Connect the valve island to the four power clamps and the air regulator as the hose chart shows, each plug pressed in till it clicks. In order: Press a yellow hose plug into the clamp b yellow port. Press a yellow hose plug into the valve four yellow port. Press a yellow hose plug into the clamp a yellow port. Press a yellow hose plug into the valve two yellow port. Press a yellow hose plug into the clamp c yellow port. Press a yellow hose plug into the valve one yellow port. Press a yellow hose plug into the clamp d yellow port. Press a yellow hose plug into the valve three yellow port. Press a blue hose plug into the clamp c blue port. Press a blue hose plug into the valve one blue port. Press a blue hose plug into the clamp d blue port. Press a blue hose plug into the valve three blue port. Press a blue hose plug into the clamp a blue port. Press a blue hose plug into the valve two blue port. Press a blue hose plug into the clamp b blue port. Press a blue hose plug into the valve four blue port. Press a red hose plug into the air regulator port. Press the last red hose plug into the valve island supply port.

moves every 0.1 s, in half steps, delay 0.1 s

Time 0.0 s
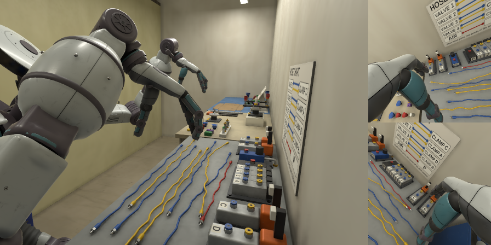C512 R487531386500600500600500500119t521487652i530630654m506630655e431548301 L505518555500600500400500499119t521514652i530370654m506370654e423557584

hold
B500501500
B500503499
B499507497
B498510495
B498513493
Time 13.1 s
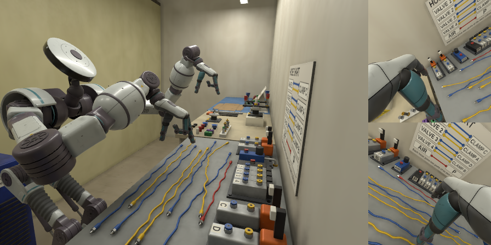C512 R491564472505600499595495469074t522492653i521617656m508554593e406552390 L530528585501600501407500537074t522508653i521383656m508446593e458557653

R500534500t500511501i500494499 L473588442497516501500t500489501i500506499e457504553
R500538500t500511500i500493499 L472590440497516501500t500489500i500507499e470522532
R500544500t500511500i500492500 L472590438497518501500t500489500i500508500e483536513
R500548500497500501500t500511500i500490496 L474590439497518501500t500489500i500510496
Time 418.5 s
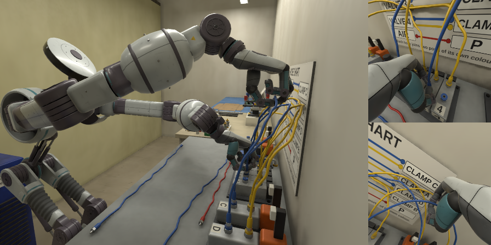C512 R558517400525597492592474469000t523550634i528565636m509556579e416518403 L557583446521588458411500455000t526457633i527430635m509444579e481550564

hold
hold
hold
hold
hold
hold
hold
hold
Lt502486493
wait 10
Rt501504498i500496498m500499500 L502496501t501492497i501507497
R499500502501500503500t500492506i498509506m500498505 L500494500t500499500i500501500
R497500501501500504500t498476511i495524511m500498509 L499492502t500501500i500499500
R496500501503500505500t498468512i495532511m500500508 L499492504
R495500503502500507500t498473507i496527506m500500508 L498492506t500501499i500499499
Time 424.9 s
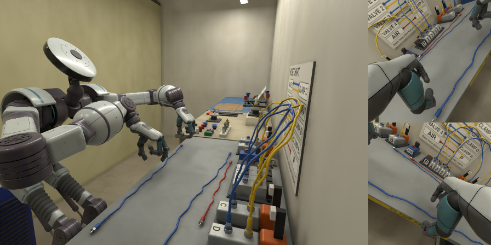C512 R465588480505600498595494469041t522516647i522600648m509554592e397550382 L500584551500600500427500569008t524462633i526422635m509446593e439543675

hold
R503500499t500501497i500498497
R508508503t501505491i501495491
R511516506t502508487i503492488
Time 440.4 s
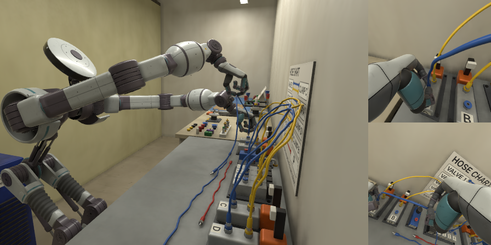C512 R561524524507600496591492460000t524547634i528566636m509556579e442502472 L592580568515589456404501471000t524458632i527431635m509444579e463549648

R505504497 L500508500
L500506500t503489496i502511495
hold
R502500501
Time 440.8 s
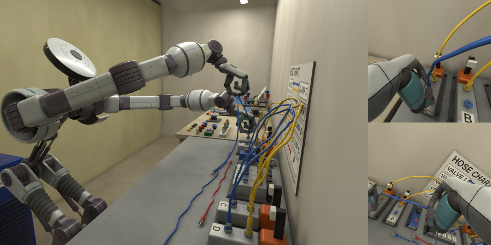C512 R562524524507600496591492460000t524547634i528566636m509556579e442502472 L592581568515589456404501471000t525458633i527431635m509444579e463549648

hold
hold
hold
hold
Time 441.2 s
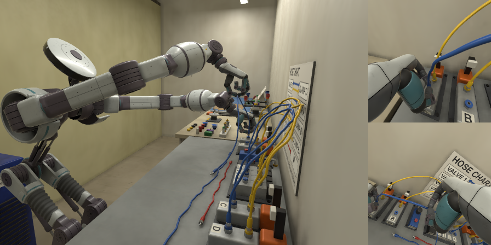C512 R562524524507600496591492460000t524547634i528566636m509556579e442502473 L592581568515589456404501471000t525458633i527431635m509444579e463549648

hold
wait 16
L500508500t501487494i502512493
L500512500t502486494i503513493
L501516498i503513492
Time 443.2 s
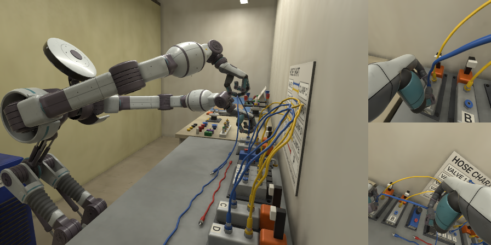C512 R562524524507600496591492460000t524547634i528566636m509556579e442502472 L592581568515589456404501471000t525458633i528431635m509444579e463549648

L501522498
L501524498t502486494i499513492
L502528501
L502528501
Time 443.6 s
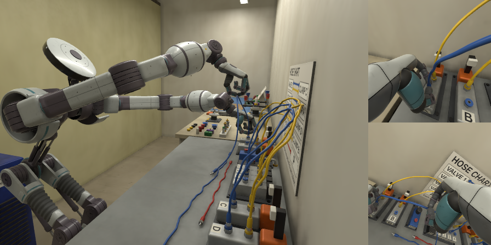C512 R562524524508600496591492460000t524547634i528566636m509556579e442502472 L591583568515589456404502471000t525457632i529430635m509444579e462550648

L500524500
hold
L500524500501500503500
hold
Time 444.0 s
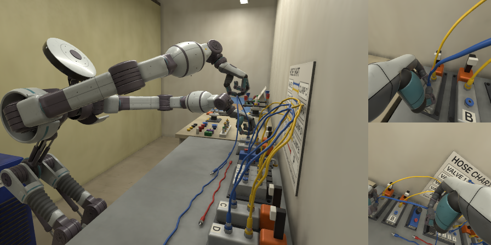C512 R562524524508600496591492460000t524547634i528566636m509556579e442502472 L591583568515589456404502471000t526457632i527430635m509444579e462550649

hold
L502514501
L503508499
L501502498
L500498500
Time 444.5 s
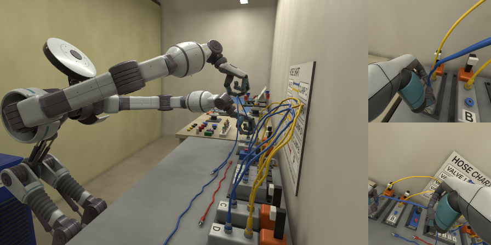C512 R562524524507600496591492460000t524547634i528566636m509556579e442502473 L591583568514589457404501471000t526457632i527430635m509444579e462550648

L500496500
hold
hold
L501486496t500489495i502511494
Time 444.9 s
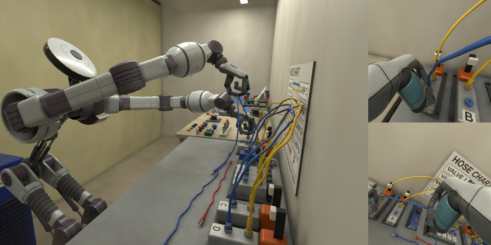C512 R562524524507600496591492460000t524547634i528566636m509556579e442502473 L591583568514589457404501471000t525457633i527430636m509444579e462550648

L501474490t500496498i501504498
L500456481t501500500i500500499e508480488
L500440475t502501500i500499500e512472483
L501446473t502502500
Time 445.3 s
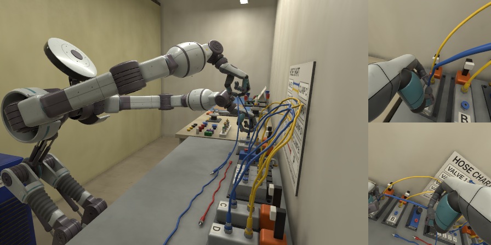C512 R562524524507600496591492460000t524547634i528566636m509556579e442502473 L592575565514589456404501471000t525457633i527431635m509444579e464547646

L503466480t500505500i499493500m500501506
L503484491i499493500m500502509
R502502501 Lt499502500m500501510
Lm500500507
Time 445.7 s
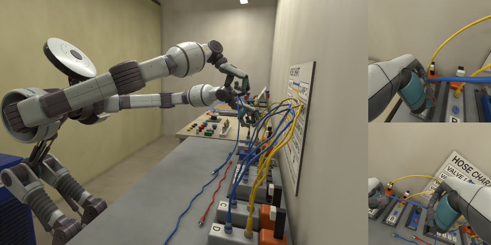C512 R562525524507600496591492460000t524547634i528566636m509556579e442502472 L592570562514589457404501471007t525461633i526423636m509446588e466545644

Lm500500505
hold
Lm499500502
hold
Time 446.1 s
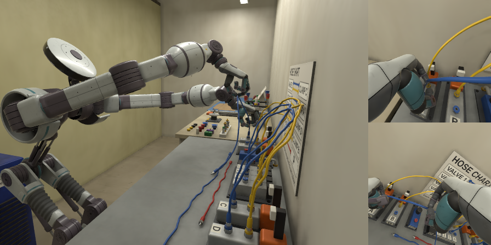C512 R562524524507600496591492460000t524547634i528566636m509556579e442502472 L592570562514589456404501471007t525461633i526423636m509446592e465545644

hold
L500500500
R498502499i501492496 Lt500497500i501504500m500500501
R496510499t501508496i501493496 Lt500495500i501505500
R495520496e498504480 Li501505500
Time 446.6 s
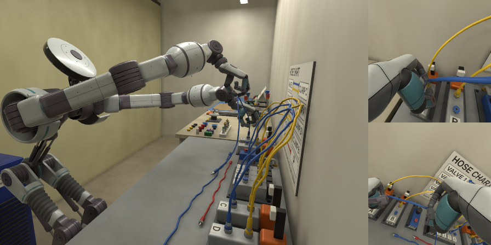C512 R562525524507600496591492460000t524547634i528566636m509556579e442502471 L592570562514589456404501471005t525460633i527424636m508446593e466545644

R491530495e499508472 Li500505500
R487540494e499514464 Lt499497500i500505500
R484552490t501507496e498520455 Li500505500
R480564489e500526451 Lt500497500i501505499
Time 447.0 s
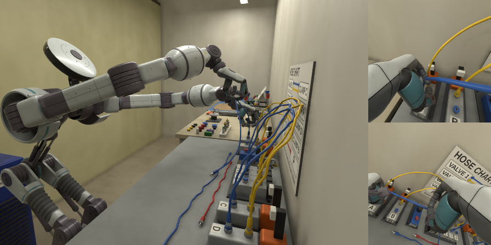C512 R559534523508600496591491460000t524547634i528566636m509556579e442505464 L592570562514589456404501471000t524455633i527431636m508446593e465545644

R477574488e500530449 L500500500t500496500i501505499
R476580490i501494496e500534451 L498498499t500496500i501505499
R477580488e497534453 L498498499t500496500i500504499
R477574488 L497498501t500496500
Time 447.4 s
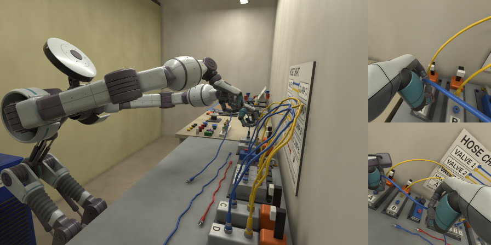C512 R554551520508600496591491460000t524547634i528566636m509556579e442512453 L592570562514589456404501471000t524452634i528436636m508446593e465545644

R480564491 L497496501t500495500
R484552492
R485544493 L497496501t501494499
R491528495 Lt501494499
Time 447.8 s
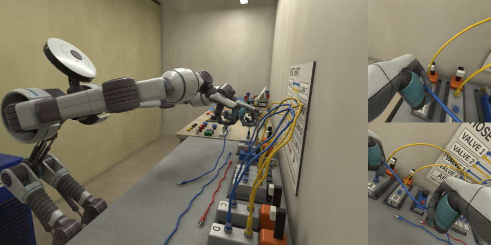C512 R550562518508600496591491460000t524547634i528566636m509556579e442518447 L591569562514589457404501471000t523450635i528435636m508446593e465545644

Lt501497497m500500499
Lt501495497i501506497m500500496
Lt501493496i501507496
R500500500 Lm500500496
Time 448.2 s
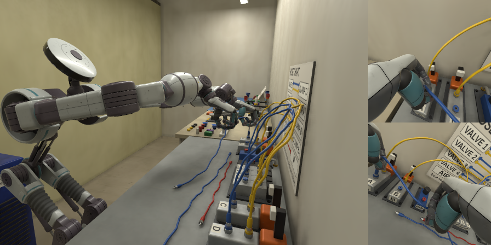C512 R549564518508600496591492460000t524547634i528566636m509556579e442519446 L591569562514589456404501471000t524450634i528435636m508446591e465545644

Lm500500496
Lt502493496m500500496
Lm500500496
R500500500501500498500 Lm500500496
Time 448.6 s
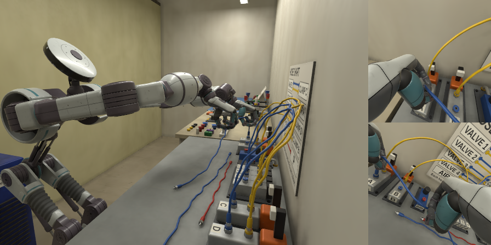C512 R549564518507600496591492460000t524547634i528566636m509556579e442519446 L591569562514589456404501471000t523450634i528435636m508446586e465545644

Re497492497 Lm500500496
R497492495t501504497i501497497m500499502 L495492496502502501500m500500496
R495480490t500496499i499506499m500499506 L489480494504504499500m501500497
R486480480499496502500t500489499i498514499m500497510 L484470490505506497500m500499497
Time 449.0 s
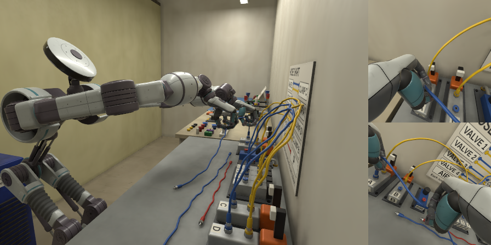C512 R549563517508600497591491460000t524547633i528567635m509555581e441517445 L590567562514590458404501472000t524450634i528435636m509446581e465544644

R471480473499492502500t500487500i498515500m500500509 L482460485507506498500
R455486466501488503500t500490501m499500508 L477450482509508499500m500499499
R442492459501482503500m499501505e467496423 L470438477511512498500
R429502455501478504500t500499500e458502412 L463428473514514496500
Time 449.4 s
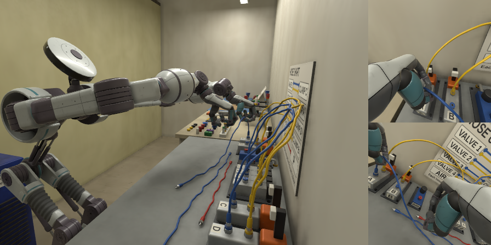C512 R542560511508600497594492467013t524535633i526581635m509555591e436516432 L586559559513591462403504477000t524450634i528435636m509445579e465540644

R419506454502474507500e450506405 L458420469516516497500e503456491
R413510452502474507500e444512403 L449422464518518498500
R412508449503474505500e439514406 L444422460520518496500
R409514450502472507500e437518411 L437434456520520496500
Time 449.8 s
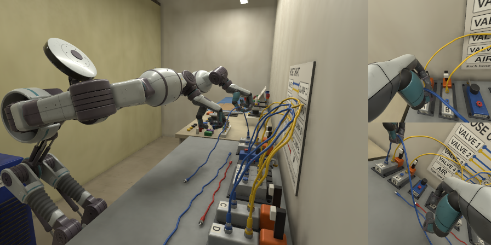C512 R522561500505600499599495488013t524535633i526582635m508555593e424518411 L574541551512596473401510492000t523450634i528435636m509445579e465531642

R412514449501472509500e432520414 L434438452520520496500
R418522455502474507500e437522424 L436440453520520496500
R424538462502476507500e443530437 L437444456520518498500
R447552476500482506500e460532455 L444452460517516499500
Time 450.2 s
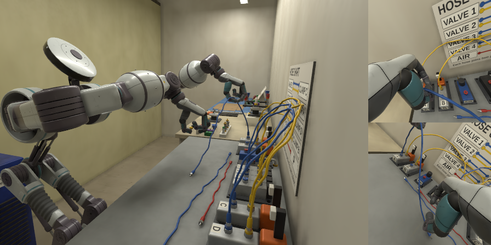C512 R506566492502600500600498505013t524535633i526582635m508555593e410523395 L562530543513598485401514507000t523450634i528435636m509445579e466523639

R473564491501490504500e482534477 L451456464515516499500
R493564502e500536494 L461466472513514498500
R502552507e504526499 L466470476511510499500
R500542506e506520502 L472478482509508499500
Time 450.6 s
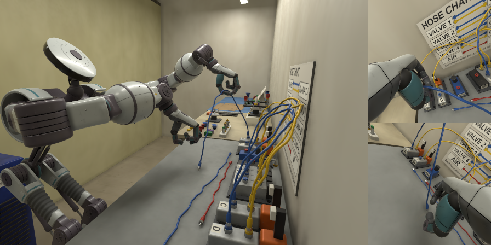C512 R500578490500600500599500512013t524535633i526582635m508555593e408530392 L552521536513599494403514519000t523450634i528435636m509445579e467517636

R499528502e501512498 L481482487506506500500
R499516502 L490490492
hold
hold
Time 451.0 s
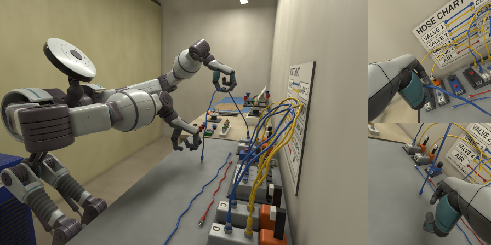C512 R500583490500600500599500512013t524535633i526582635m508555593e409532392 L548518533513599497403513522000t523450634i528435636m509445579e467516634

hold
L498498499
hold
hold
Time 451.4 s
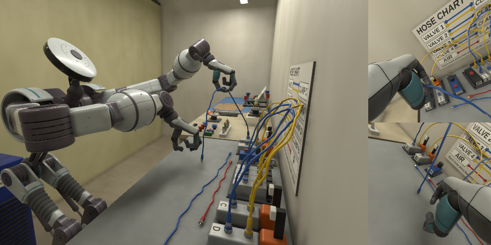C512 R500583491500600500599500512013t524535633i526582635m508555593e409532392 L548518534513599497403513522000t523450634i528435636m509445579e467516634

hold
hold
hold
hold
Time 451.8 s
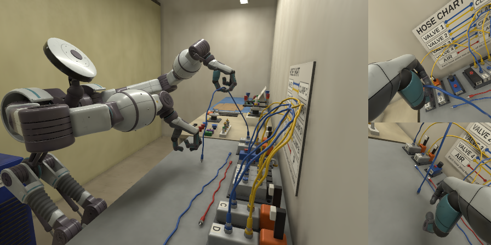C512 R500583490500600500599500512013t524535633i526582635m508555593e409532392 L548518534513599497403513522000t523450634i528435636m509445579e467516634

hold
hold
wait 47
R509504505504506499500
R518512510507512498500
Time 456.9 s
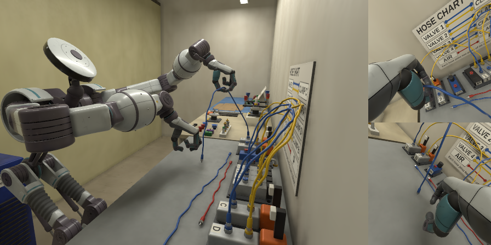C512 R501584491500600501600500510013t524535633i526582635m508555593e409532392 L548518534513599497403513522000t523450634i528435636m509445579e467516634

R528518516509520499500
R535522520511524499500
R540526524511528498500
R540526524514530496500
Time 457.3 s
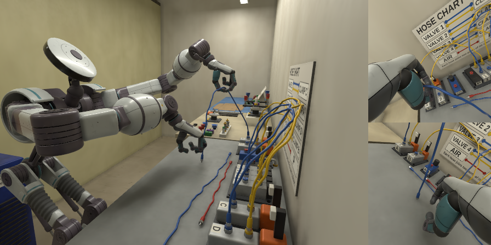C512 R510589496502599510599499490013t524535633i526582635m508555593e415537397 L548518534513599497403513522000t523450634i528435636m509445579e467516634

R540526524514530496500e533520534
R540526526511528498500
R533528532509522497500
R526532534505514497500
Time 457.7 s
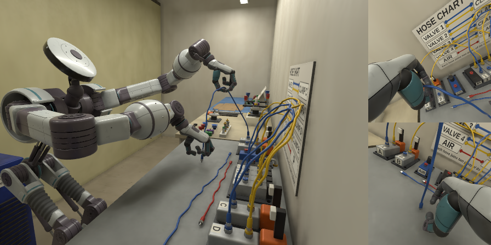C512 R518595503506598518596500471013t524535633i526582635m508555593e422542405 L548518534513599497403513522000t523450634i528435636m509445579e467516634

R517524531
R509516522501502498500
R502508511
hold
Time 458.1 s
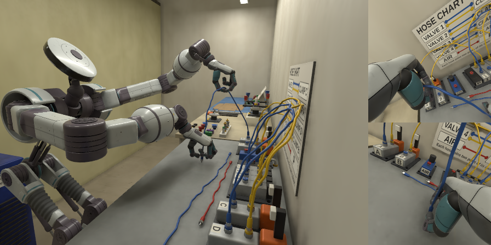C512 R520598507507598518595499470013t524535633i526582635m508555593e425545409 L548518534513599497403513522000t523450634i528435636m509445579e467516634

hold
hold
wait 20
R498498499t500501500i500499500
R499498497t500505500i500496500
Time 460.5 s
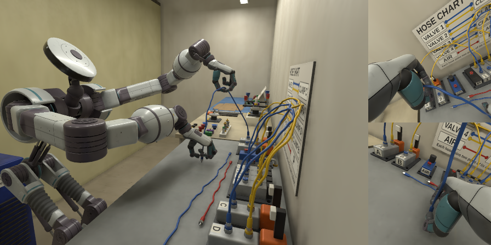C512 R520598507507598518595499470013t524535633i526582635m508555593e425545409 L548518534513599497403513522000t523450634i528435636m509445579e467516634

Ri500495500
hold
Ri501495500
Ri501495500
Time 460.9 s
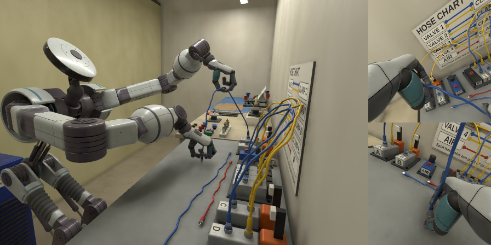C512 R520598506507598518595499470005t524540633i527576635m508555593e425545409 L548518534513599497403513522000t523450634i528435636m509445579e467516634

Rt500501500
Rt500503500i500495500
Rt500504500i500495500
Rt500504500i500495500
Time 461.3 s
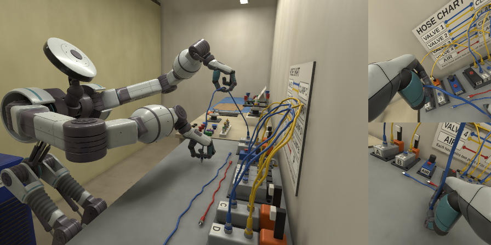C512 R520598506507598518595499470001t524542634i527571636m508555593e425545409 L548518534513599497403513522000t523450634i528435636m509445579e467516634

Rt500501499i500499499
Rt501505497i501495497m501500497
Rt501509495i502492495m501499496
Rt501510495i502491495
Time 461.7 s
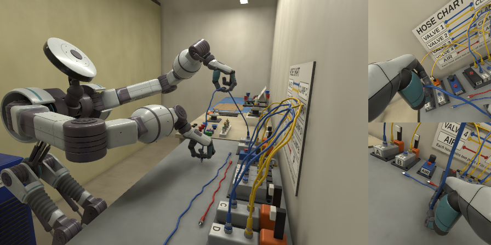C512 R520598506507598518595499470000t524543632i527570635m509554590e425545409 L548518534513599497403513522000t523450634i528435636m509445579e467516634

Rt501511496i502490495m500500496
Rm500500496
Rm500500496
Rm500500496
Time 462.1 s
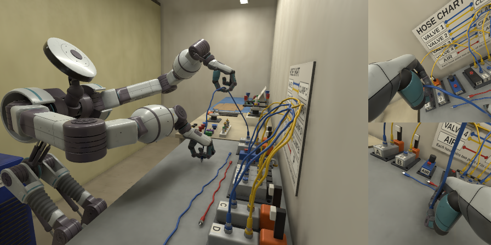C512 R520598506507598518595499470000t524544633i528571635m509554585e425545409 L548518534513599497403513522000t523450634i528435636m509445579e467516634

hold
Ri502489494m500500496
hold
Rm500501497
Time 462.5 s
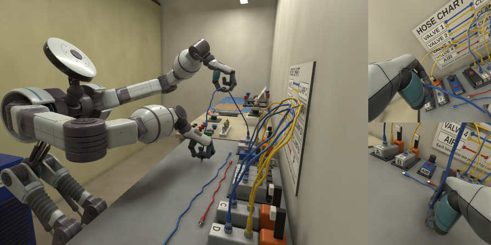C512 R520598506507598518595499470000t524544633i528571635m509554581e425545409 L548518534513599497403513522000t523450634i528435636m509445579e467516634

hold
hold
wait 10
R501484496e499486497 L506500496501500498500
R503468492500502500500e499476497 L512500489499502497500
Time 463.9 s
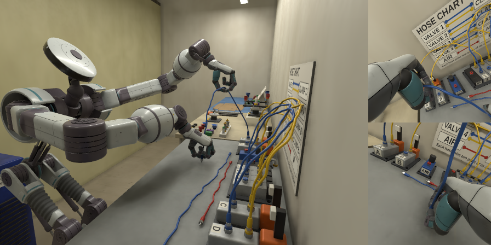C512 R520596506507598518595499470000t524544633i528571635m509555580e425544409 L549519533514599497404514523000t524450634i528435636m509445579e467516634

R504450489502504501500e497472497 L518502483499502497500
R505438485503504499500e494470494 L524502479499502496500
R511424474503504499500e491464490 L530504474499504496500
R517424461503506499500e487466487 L535506472499504496500
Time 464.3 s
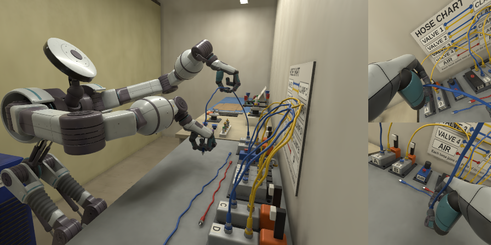C512 R521584503508598519594499467000t524544633i528571635m509555580e424537407 L554519529516599496404516525000t524450634i528435636m509445579e469516630

R530436443505512497500e480476478 L541506467498504493500
R536458424508516496500e479492476 L544506464498504493500
R543476411509516497500e474502470 L544506464498504493500
R544488407509516497500e477508473 L544506464498504493500
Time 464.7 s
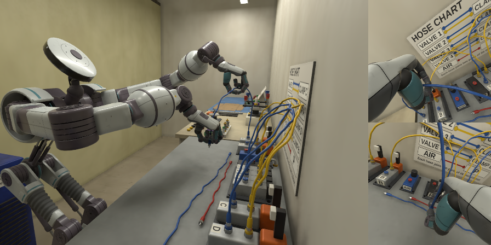C512 R529573487512596524590499457000t524544633i528571635m509555580e419534402 L564520521519598495406520527000t524450634i528435636m509445579e472516622

R543492411508516494500t502510496m500501499e479508476 L538506468498504493500
R539492420506516494500 L532506475498502493500
R532492431506514496500 L526502479497502495500
R525496443505510497500 L523502482497502495500
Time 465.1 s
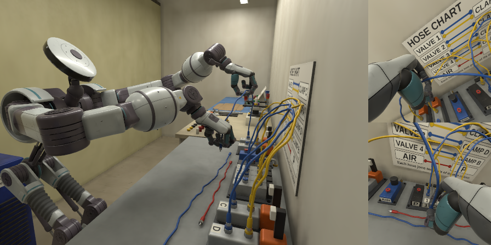C512 R538572470518595527585499447000t524544633i528571635m509556579e415536398 L571521515523597493407524529000t524450634i528435636m509445579e475517616

R520496458503508497500 L518502485
R514498471501506496500 L513502492499502497500
R507498485 L508500496
hold
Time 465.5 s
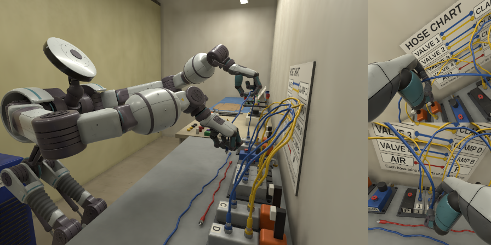C512 R541571463520594528583499444000t524544633i528571635m509556579e414537396 L574521513524597492408525530000t524450634i528435636m509445579e476518613

hold
hold
hold
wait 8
Rt503510496
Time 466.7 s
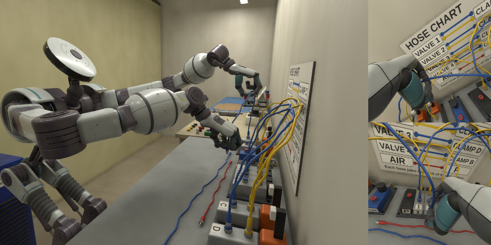C512 R541571463521594528583499444000t524544633i528571635m509556579e414537396 L574521513524597492408526530000t524450634i528435636m509445579e476518613

hold
hold
hold
hold
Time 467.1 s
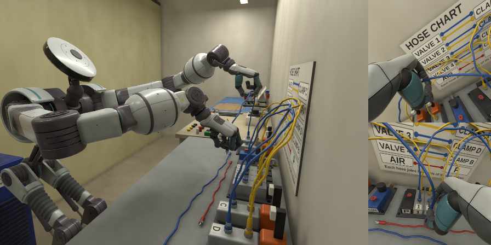C512 R541571463521594528583499444000t525543633i528570635m509556579e414537396 L574521513524597492408526530000t524450634i528435636m509445579e476518613

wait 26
R516504501502500501500 L510504495
R537510502e522496522 L523508489
R552516501502502501500 L535514482
R560516497 L542518481
